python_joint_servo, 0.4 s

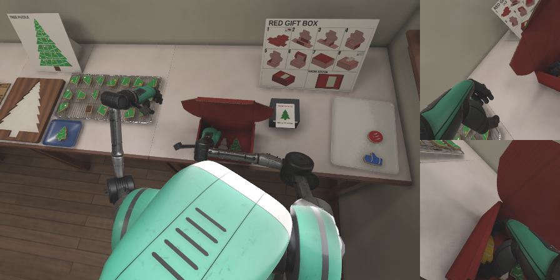R joints 61 5 -83 99 16 -99 83, 421 115 817, 1 -5 -100, 100 -2 1, 76, tips 15 1 125, 24 91 125, 6 92 125, -10 41 59, -22 40 53. L joints 30 38 10 112 52 -98 -8, 502 338 977, 0 0 -100, -94 35 -1, 36, tips 15 -22 124, 21 -72 126, 4 -72 125, -12 -73 121, -27 -75 109. Torso joints 236. Base. Camera 65 -44 1764, 36 16 -92, 13 -98 -12
right.servo_j([1.064, 0.079, -1.444, 1.725, 0.278, -1.729, 1.452])
right.gripper.move(0.076)
right.move_thumb(0.015, 0.001, 0.125)
right.move_index(0.024, 0.091, 0.125)
right.move_middle(0.006, 0.092, 0.125)
right.move_ring(-0.010, 0.041, 0.059)
right.move_little(-0.022, 0.040, 0.053)
left.servo_j([0.522, 0.669, 0.168, 1.951, 0.913, -1.711, -0.144])
left.gripper.move(0.036)
left.move_thumb(0.015, -0.022, 0.124)
left.move_index(0.021, -0.072, 0.126)
left.move_middle(0.004, -0.072, 0.125)
left.move_ring(-0.012, -0.073, 0.121)
left.move_little(-0.027, -0.075, 0.109)
torso.move(0.236)
base.move(0.000, 0.000, 0.000)

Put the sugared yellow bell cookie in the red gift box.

right.servo_j([1.082, 0.077, -1.416, 1.757, 0.295, -1.772, 1.436])
right.gripper.move(0.079)
right.move_thumb(0.015, -0.001, 0.124)
right.move_index(0.023, 0.092, 0.125)
right.move_middle(0.006, 0.093, 0.125)
right.move_ring(-0.010, 0.041, 0.064)
right.move_little(-0.021, 0.039, 0.059)
left.move_thumb(0.015, -0.021, 0.124)
left.move_ring(-0.012, -0.072, 0.121)
left.move_little(-0.028, -0.074, 0.109)
